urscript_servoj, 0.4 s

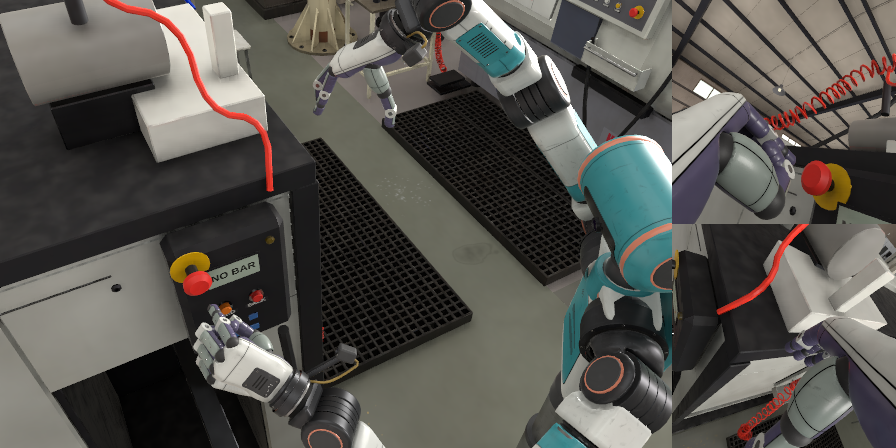R joints 140 0 -85 38 94 -103 39, 502 18 1767, 0 0 -100, 100 0 0, 93, tips 15 -10 122, 21 103 119, 4 105 123, -13 105 119, -28 102 98. L joints 38 45 -2 105 30 -19 72, 607 337 1624, 81 -58 6, -36 -58 -73, 0, tips 21 -45 80, 18 -50 119, 6 -37 87, -9 -32 78, -19 -32 71. Torso joints 680. Camera 306 750 2262, 21 -69 -70, -96 -29 0
servoj([2.4452, 0.0077, -1.4798, 0.6713, 1.6446, -1.8049, 0.6804]) # right
rq_move(0) # right
set_thumb([0.015, -0.010, 0.122]) # right
set_index([0.021, 0.103, 0.119]) # right
set_middle([0.004, 0.105, 0.123]) # right
set_ring([-0.013, 0.105, 0.119]) # right
set_little([-0.028, 0.102, 0.098]) # right
servoj([0.6678, 0.7902, -0.0278, 1.8340, 0.5227, -0.3305, 1.2602]) # left
rq_move(255) # left
set_thumb([0.021, -0.045, 0.080]) # left
set_index([0.018, -0.050, 0.119]) # left
set_middle([0.006, -0.037, 0.087]) # left
set_ring([-0.009, -0.032, 0.078]) # left
set_little([-0.019, -0.032, 0.071]) # left
set_torso([0.680])

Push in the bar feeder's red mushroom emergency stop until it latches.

servoj([2.4437, 0.0097, -1.4806, 0.6712, 1.6422, -1.8051, 0.6806]) # right
servoj([0.7077, 0.7422, -0.0620, 1.7987, 0.4939, -0.3287, 1.2408]) # left
